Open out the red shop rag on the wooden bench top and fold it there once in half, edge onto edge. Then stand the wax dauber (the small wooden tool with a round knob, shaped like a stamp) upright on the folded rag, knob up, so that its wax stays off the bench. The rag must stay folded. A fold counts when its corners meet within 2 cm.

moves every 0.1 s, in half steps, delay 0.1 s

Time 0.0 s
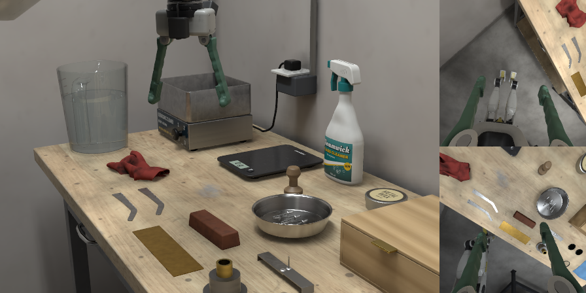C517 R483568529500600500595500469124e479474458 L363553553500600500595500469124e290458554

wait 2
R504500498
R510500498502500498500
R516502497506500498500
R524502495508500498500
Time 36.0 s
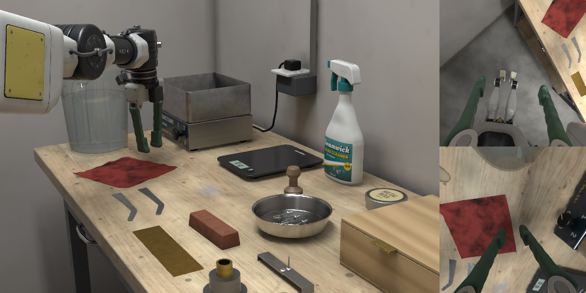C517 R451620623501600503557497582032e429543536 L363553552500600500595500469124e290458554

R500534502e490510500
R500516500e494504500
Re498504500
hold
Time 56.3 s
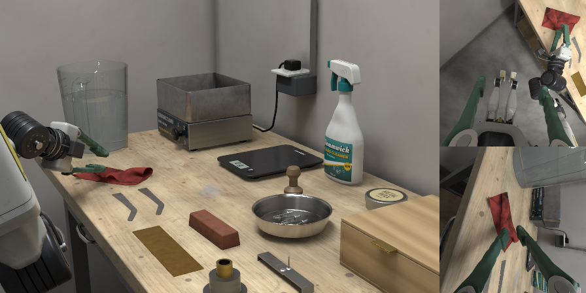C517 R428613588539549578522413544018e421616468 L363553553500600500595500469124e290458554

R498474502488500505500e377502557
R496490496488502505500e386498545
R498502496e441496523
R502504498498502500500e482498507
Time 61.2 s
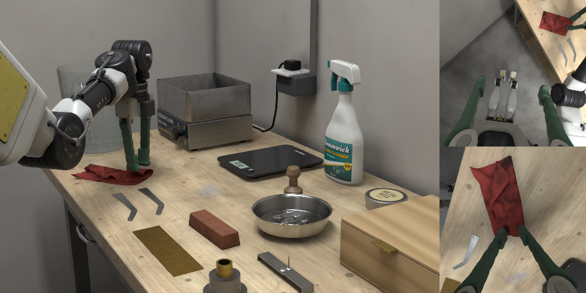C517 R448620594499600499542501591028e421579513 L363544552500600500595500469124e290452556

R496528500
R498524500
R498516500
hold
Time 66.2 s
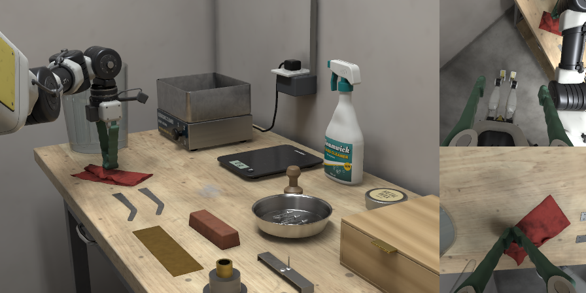C517 R428625608500600500552500414000e408563528 L363544553500600500595500469124e290452556

R484498489
R486498491
R492498496
R496500498
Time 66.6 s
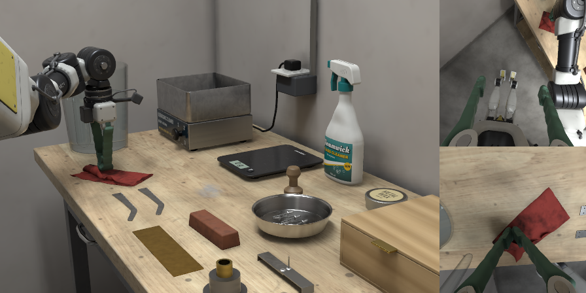C517 R426625606500600500552500414000e409566526 L363544553500600500595500469124e290452556

hold
hold
R492494498
R482490493
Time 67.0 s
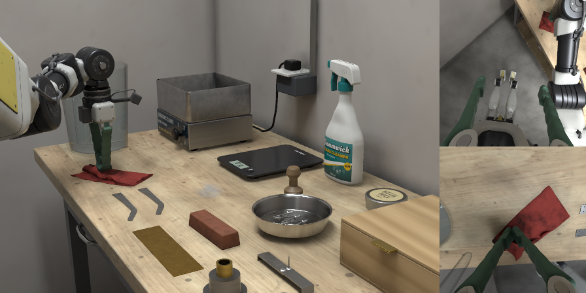C517 R425625606500600500552500414000e409566525 L363544553500600500595500469124e290452556

R478492491
R476498491
R474502491
R476504491
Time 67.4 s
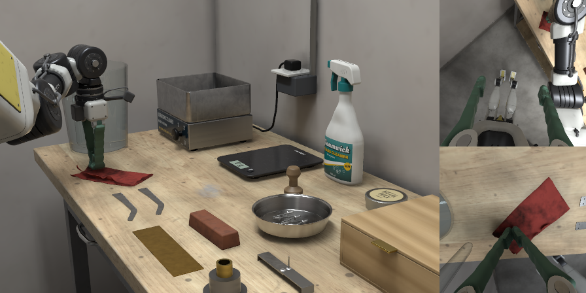C517 R420623604500600500552500414000e409569524 L363544553500600500595500469124e290452556

R486502495
hold
hold
hold
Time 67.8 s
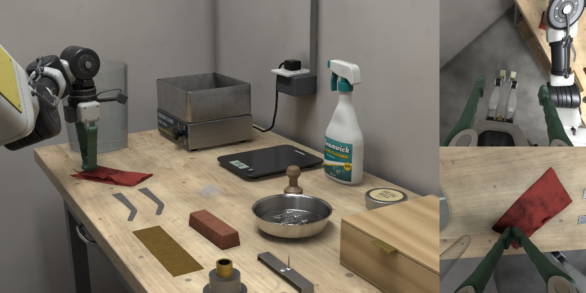C517 R417624603500600500552500414000e409570523 L363544553500600500595500469124e290452556

R492504494
R485506487
R483508485
R481504485
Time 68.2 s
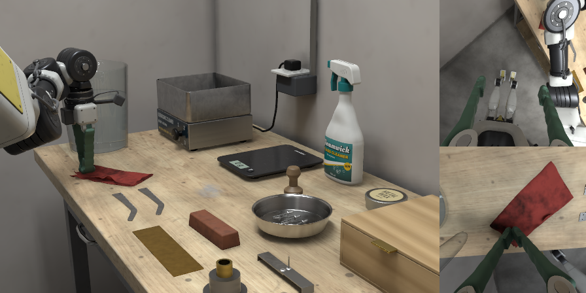C517 R415625601500600500552500414000e409572522 L363544553500600500595500469124e290452556

R481504485
R481504485
R485504487
R488506489
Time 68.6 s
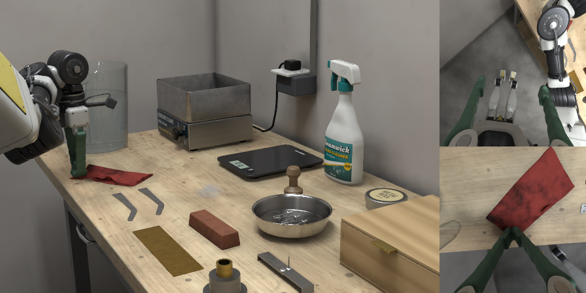C517 R411626598500600501552500414000e410575519 L363544553500600500595500469124e290452556

R494506496
hold
R498502500
hold
R500502500
R502494500502500500500e502512490
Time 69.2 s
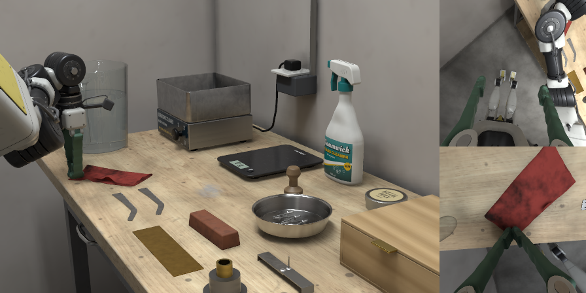C517 R410626597500600500552500414000e410576518 L363544553500600500595500469124e290452556

R504478500510500500500e513526475
R512462499518500499500e526532465
R524452495520500497500e534530463
R524460495518500499500
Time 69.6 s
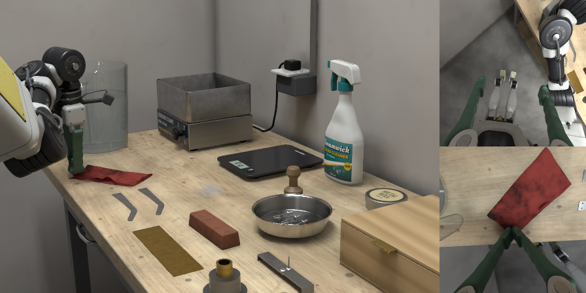C517 R411622597501600508552506415000e413581513 L363544553500600500595500469124e290452556

R514480499
R504496500502500500500
hold
hold
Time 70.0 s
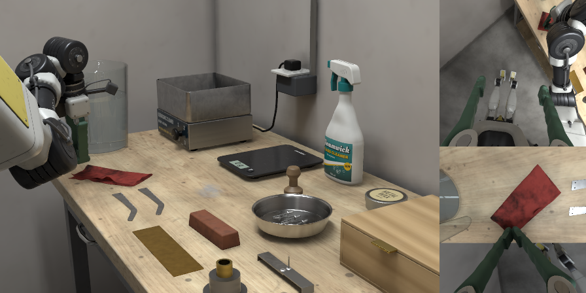C517 R414616596501599516552513415000e417584510 L363544552500600500595500469124e290452556

hold
Re490508496
Re482512491
Re482512491
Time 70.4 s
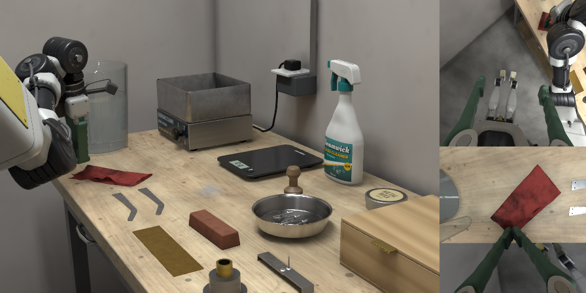C517 R415616597501599516552513415000e416584509 L363544552500600500595500469124e290452556

Re484512491
Re484512493
Re484510493
Re484508493
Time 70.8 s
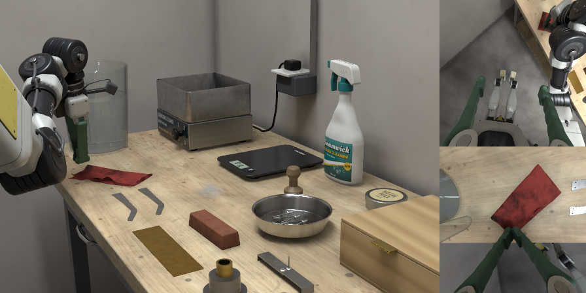C517 R414616597501599516552513415000e413587507 L363544553500600500595500469124e290452556

Re482508495
R512500497500498498540
R551496482502494496540e509514482
R585492470504490494540
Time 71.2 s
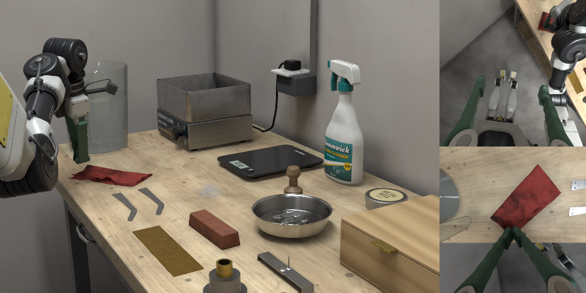C517 R415616596502599515552512416000e410588506 L363544553500600500595500469124e290452556

R598490462504488494540
R600490462502486492540
R598490464502486492540
R596490464502488492527
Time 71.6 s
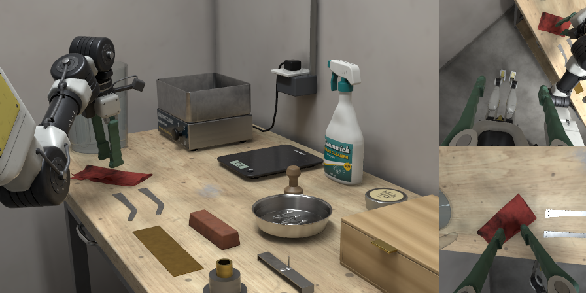C517 R436614589505598519560512421045e416592500 L363544552500600500595500469124e290452556

R596490464504488492500
R600488464504488490500
R598490464502488490500
R598490464502488492500
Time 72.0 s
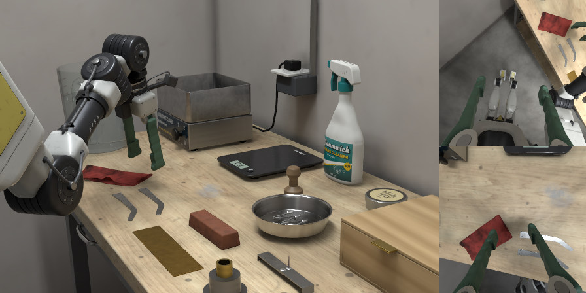C517 R457612581508597523568511428072e422593495 L363544553500600500595500469124e290452556

R596490466502488492500
R598490466502488490500
R598490464504488492500
R598488464504488492500
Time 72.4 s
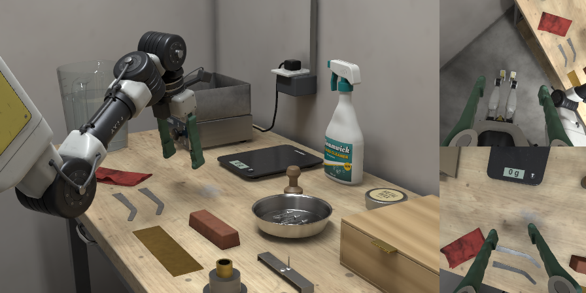C517 R479610573512596526576508435072e428593493 L363544553500600500595500469124e290452556

R598488464502488490500
R598490464502488490500
R596490464504488492500
R598488464504488492500
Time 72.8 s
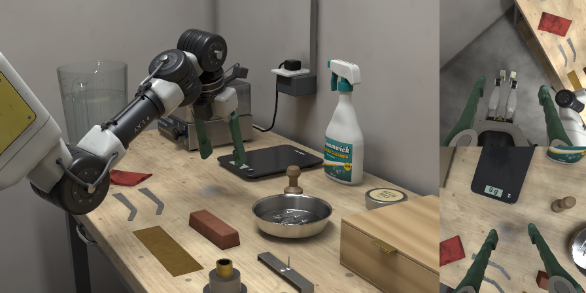C517 R501607565514594530582506443072e434590494 L363544553500600500595500469124e290452556

R598490464502488490500
R596488464502490490500
R596488464504488490500
R585490468504490492500
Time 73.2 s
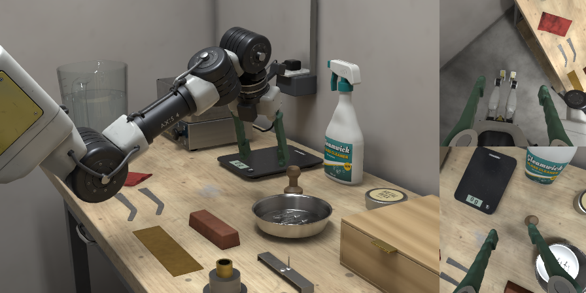C517 R522605557516593534588503452072e443584495 L363544553500600500595500469124e290452556

R547496482
R512498495
hold
R498498502500500498500
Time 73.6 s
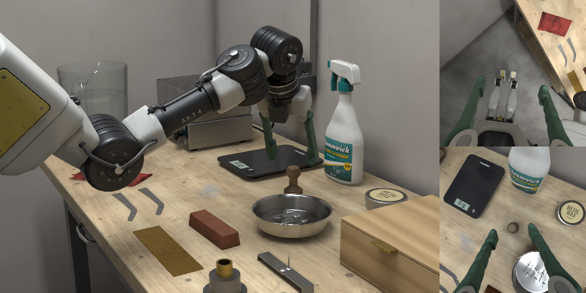C517 R534604553517591537590501456072e449579495 L363544552500600500595500469124e290452556

hold
R502510502
R505536512
R507558522
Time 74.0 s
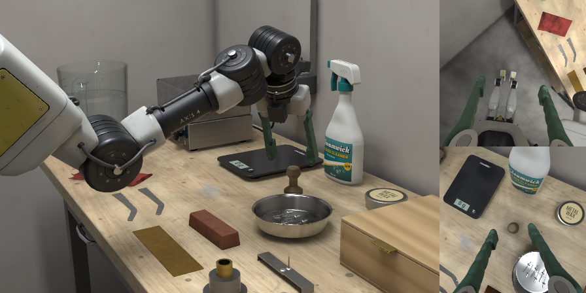C517 R534604553517591537590501456072e448580495 L363544553500600500595500469124e290452556

R509560524
R509546518
R506524508
hold
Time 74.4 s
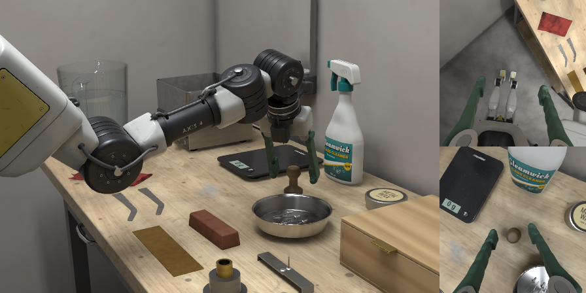C517 R536616558517591537590501456072e449580494 L363544553500600500595500469124e290452556

hold
hold
R500500500500500500460
R500500500500500500460
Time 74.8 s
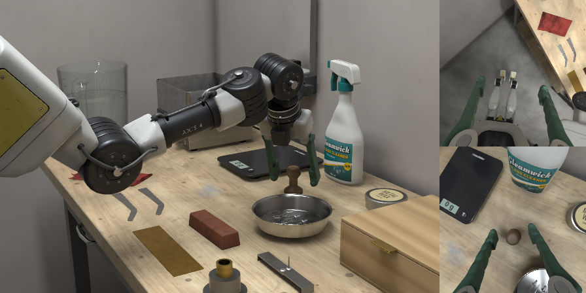C517 R536617558518591537590501456072e448580494 L363544553500600500595500469124e290452556

R500500500500500500460
hold
R500500500500500500460
R500500500500500500464
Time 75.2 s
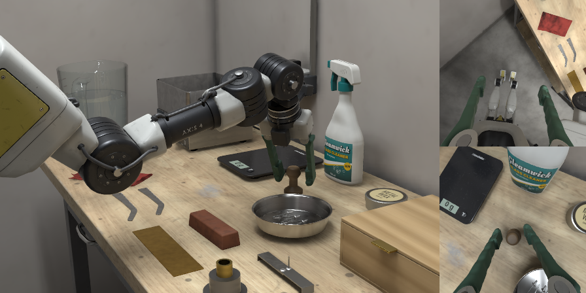C517 R536617558518591537590501456045e448580494 L363544553500600500595500469124e290452556

hold
hold
hold
hold
R500500500500500500492
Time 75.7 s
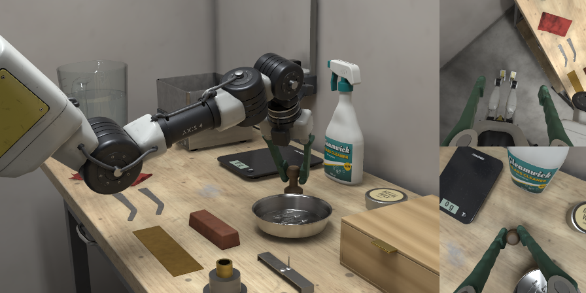C517 R536617558518591537590501456021e448580494 L363544553500600500595500469124e290452556

hold
hold
R494468502
R482440507
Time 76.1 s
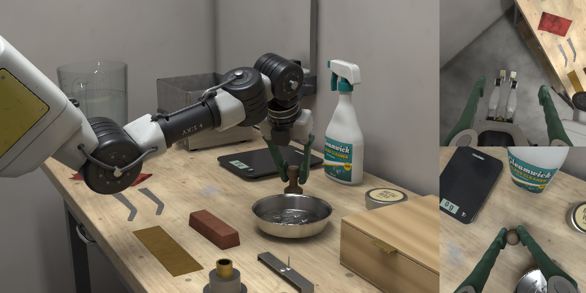C517 R536617558518591537590501456021e448580494 L363544553500600500595500469124e290452556

R449452522498498500500
R416480534498494500500
R402496540500494500500
R400500540500494502500
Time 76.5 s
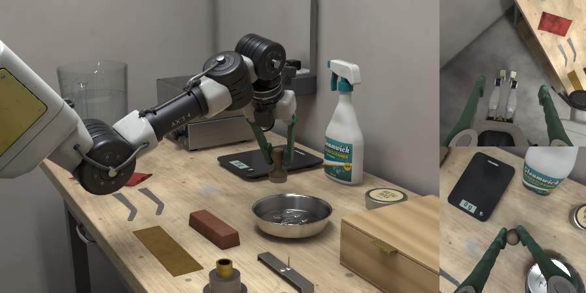C517 R525608562518591537591500458021e443583496 L363544552500600500595500469124e290452556

R400500540500494502500
R402500540500494502500
R400500540500494502500
R400500542500494502500
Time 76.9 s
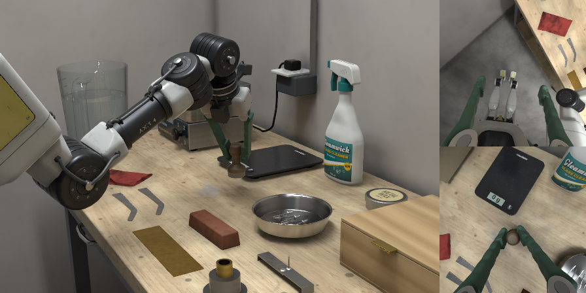C517 R503607571516591537592500461021e432589496 L363544553500600500595500469124e290452556

R400502542500494502500
R402500540500494502500
R402500538500494500500
R400498540502494500500
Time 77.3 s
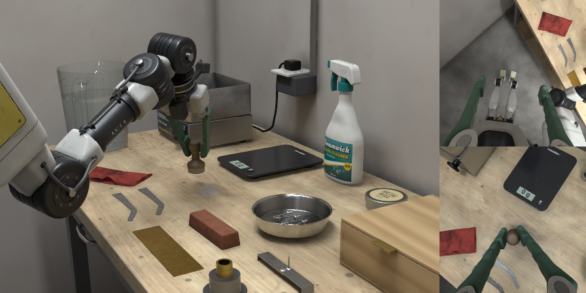C517 R481607580514592538594500465021e423593496 L363544553500600500595500469124e290452555

R400500540502494502500
R402500540500494502500
R402498542500494502500
R402498540500494502500
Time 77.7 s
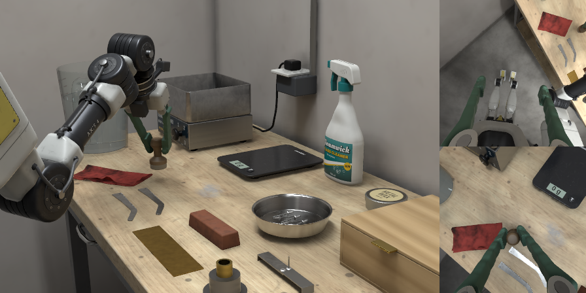C517 R459607589513591538595500469021e417595496 L363544553500600500595500469124e290452555

R400500540500494502500
R406504538502494500500
R433524527502494500500
R463544514
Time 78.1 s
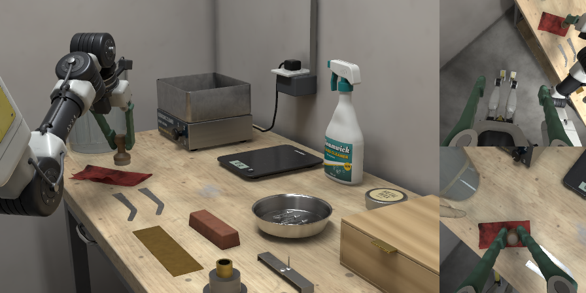C517 R437607597512591539596499472021e412594498 L363544553500600500595500469124e290452555

R488542505
R498530500
R500514498
hold
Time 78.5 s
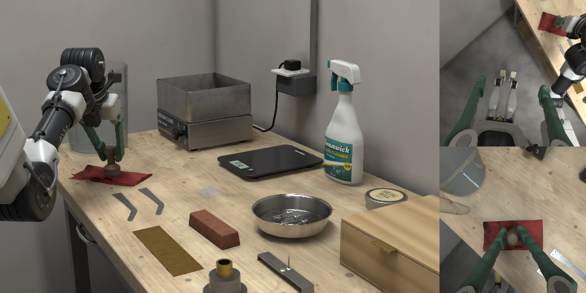C517 R432616599510591539597500474021e410596496 L363544553500600500595500469124e290452556

hold
hold
R502500500500500500540
R502500500500500500540
R500500500500500500540
